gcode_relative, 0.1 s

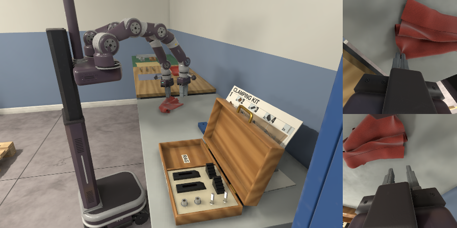R 555 -106 88, -1 0 -100, 90 44 -1, 35. L 502 24 50, 4 -7 -100, -90 -44 0, 2. Base. Camera -163 -1335 572, 41 82 -40, 89 -46 -1

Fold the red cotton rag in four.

T1 G91 G1 X-0.6 Y4.4 Z-3.0
T2 G91 G1 X-2.2 Y7.8 Z4.0 A-2.6 B-1.0 C0.0 S0.0
